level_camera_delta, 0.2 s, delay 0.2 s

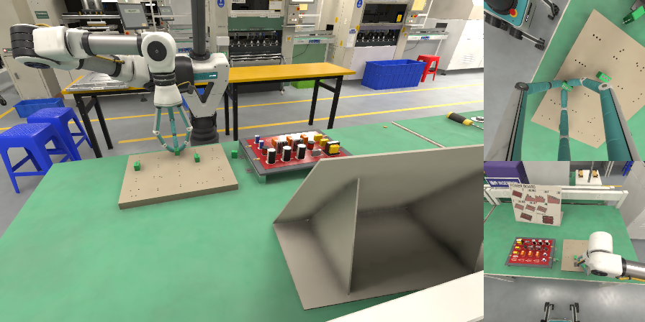R -212 376 694, 1 100 1, 27 1 -96, 13, tips 0 -12 199, 12 7 199, -12 6 200. Base. Camera 398, 0 53 85, 100 0 0

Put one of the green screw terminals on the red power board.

R500478500499499501487t500511495i484492493m516491493 B500500500
